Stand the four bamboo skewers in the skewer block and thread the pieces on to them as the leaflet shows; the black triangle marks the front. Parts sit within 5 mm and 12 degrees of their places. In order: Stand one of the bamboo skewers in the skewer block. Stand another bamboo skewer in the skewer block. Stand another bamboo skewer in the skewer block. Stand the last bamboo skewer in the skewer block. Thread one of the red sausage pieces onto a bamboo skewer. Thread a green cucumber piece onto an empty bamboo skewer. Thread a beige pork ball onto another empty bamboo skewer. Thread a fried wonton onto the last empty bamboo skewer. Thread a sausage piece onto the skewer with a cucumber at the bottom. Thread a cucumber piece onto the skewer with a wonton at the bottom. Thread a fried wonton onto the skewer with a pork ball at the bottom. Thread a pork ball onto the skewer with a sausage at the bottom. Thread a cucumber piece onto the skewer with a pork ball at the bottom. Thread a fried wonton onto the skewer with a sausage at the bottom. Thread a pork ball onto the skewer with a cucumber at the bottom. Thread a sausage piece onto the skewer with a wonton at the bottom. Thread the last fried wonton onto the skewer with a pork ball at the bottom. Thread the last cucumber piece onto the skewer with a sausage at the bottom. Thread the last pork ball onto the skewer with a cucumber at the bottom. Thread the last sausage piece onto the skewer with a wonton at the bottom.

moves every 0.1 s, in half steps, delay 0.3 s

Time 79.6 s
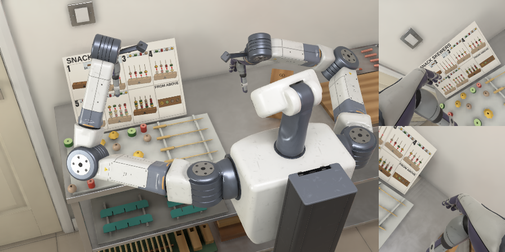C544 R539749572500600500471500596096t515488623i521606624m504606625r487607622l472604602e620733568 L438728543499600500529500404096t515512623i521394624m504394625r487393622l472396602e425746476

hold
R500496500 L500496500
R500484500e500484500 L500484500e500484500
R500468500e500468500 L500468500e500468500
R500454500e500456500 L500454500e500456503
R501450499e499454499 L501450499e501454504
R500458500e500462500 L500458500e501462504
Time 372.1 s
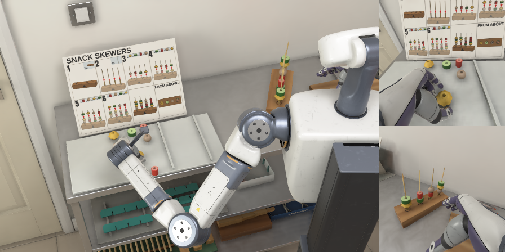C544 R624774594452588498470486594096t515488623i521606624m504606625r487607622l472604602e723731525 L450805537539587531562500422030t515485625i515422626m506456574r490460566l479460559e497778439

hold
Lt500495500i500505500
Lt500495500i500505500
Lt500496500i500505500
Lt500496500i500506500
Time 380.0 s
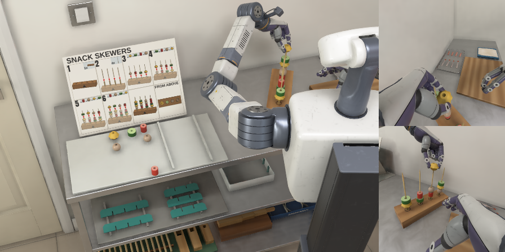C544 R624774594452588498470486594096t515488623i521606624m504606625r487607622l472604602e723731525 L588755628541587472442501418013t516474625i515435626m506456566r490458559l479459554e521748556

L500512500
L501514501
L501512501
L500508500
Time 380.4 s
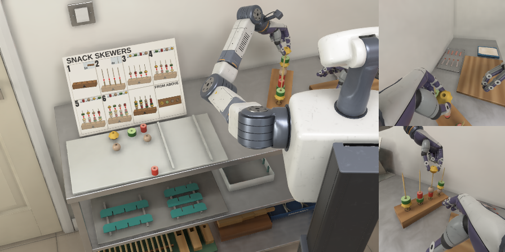C544 R624774594452588498470486594096t515488623i521606624m504606625r487607622l472604602e723731525 L588758628541587472442501418013t515474625i515435626m506456566r490458559l479459554e521750555

hold
hold
hold
L500506500
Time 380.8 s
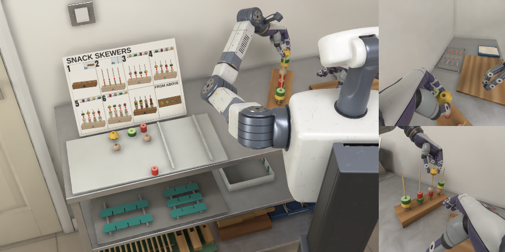C544 R624774594452588498470486594096t515488623i521606624m504606625r487607622l472604602e723731525 L588760628541587472442501418013t514474625i515435626m506456566r490458559l479459554e521751555

L501514499
L501524499
L500532500
L500540500
L500544497
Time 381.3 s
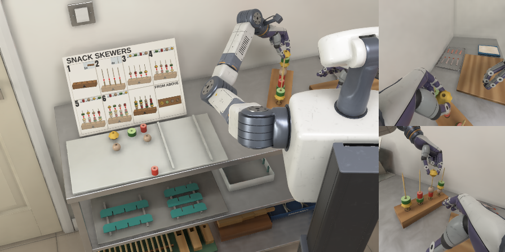C544 R624774594452588498470486594096t515488623i521606624m504606625r487607622l472604602e723731525 L589762628541587472442500418013t514474625i515435626m506456566r490458559l479459554e521751554

L500540497
L499534499t502492499
L499526499
L500518497
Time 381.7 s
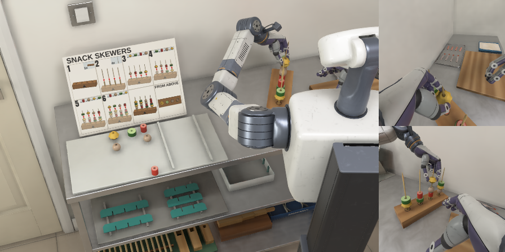C544 R624774594452588498470486594096t515488623i521606624m504606625r487607622l472604602e723731525 L589771628541587472442500418013t514474625i515435626m506456566r490458559l479459554e521755552

L500510500
hold
hold
hold
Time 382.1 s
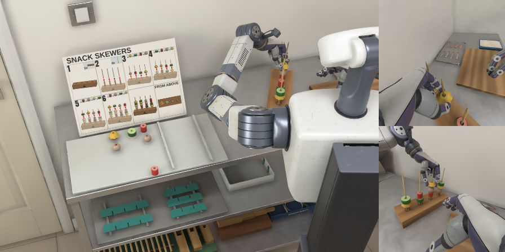C544 R624774594452588498470486594096t515488623i521606624m504606625r487607622l472604602e723731525 L588776627541587472442500418013t515474625i515435626m506456566r490458559l479459554e521758551

Lt500494499i501506499
Lt500498500i500502500
Lt500501500i500499500
Lt500503500i500497500
Lt500505500i500495500
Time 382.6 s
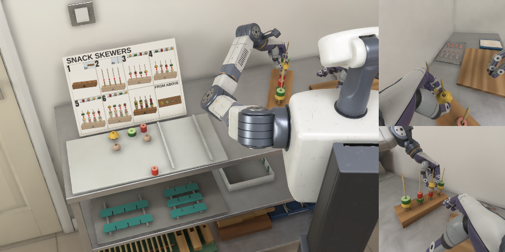C544 R624774594452588498470486594096t515488623i521606624m504606625r487607622l472604602e723731525 L588776628541587472442501418014t515474625i515435626m506456566r490458559l479459554e521758551

Lt500509499i500490499m500500502r500500502l500501502
Lt500505499i500493499m500499504r500500503l500501504
Lm500500506r500500504l500501504
Lt500499500m500500505l500501504
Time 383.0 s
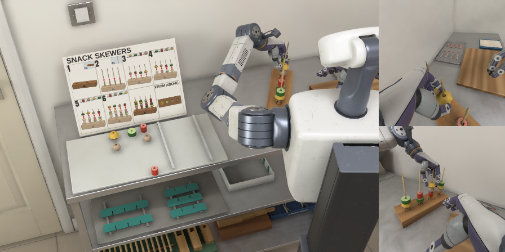C544 R624774594452588498470486594096t515488623i521606624m504606625r487607622l472604602e723731525 L588776628541587472442501418018t515477625i515432626m506456566r490458559l479459554e521758551

Lm500501504r500500502
Li500501500r500500502
L493500504
L486498509r500501501
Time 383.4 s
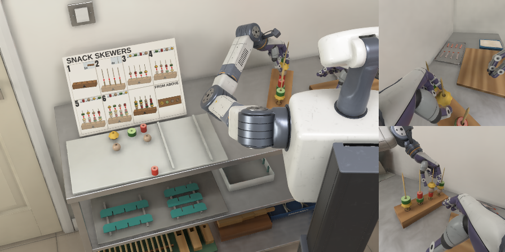C544 R624774594452588498470486594096t515488623i521606624m504606625r487607622l472604602e723731525 L588776628541587472442501418027t515482624i515425625m506456572r490459563l478461558e521758551

L478496514r500501501
L468496516
L461492512
L460488506r500500501
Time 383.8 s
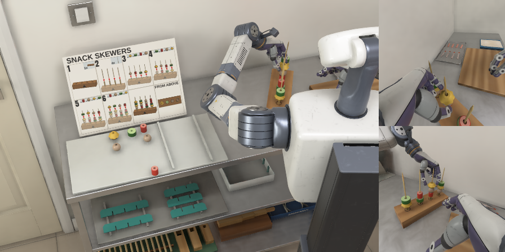C544 R624774594452588498470486594096t515488623i521606624m504606625r487607622l472604602e723731525 L586776629541587472442501418025t515481625i515425625m506457574r490459565l478461559e520758551

L462484502
L465482499
L473484496
L483490497
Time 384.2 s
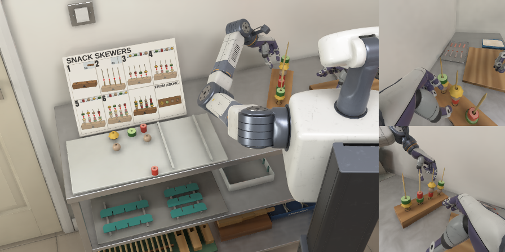C544 R624774594452588498470486594096t515488623i521606624m504606625r487607622l472604602e723731525 L578774631541587472442501418025t515481625i515425625m506457574r490460566l478461559e518755551

L493496499
hold
hold
L493500499t500498500
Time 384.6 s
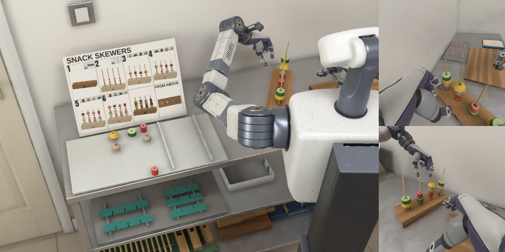C544 R624774594452588498470486594096t515488623i521606624m504606625r487607622l472604602e723731525 L573771630541587472443501418025t515481625i515425625m506457574r490460566l478461559e515754551

L484500496500498500500t500499500e483498495
L474500492
L466500489500496500500
L457498484500496500500
L449498478500496500500
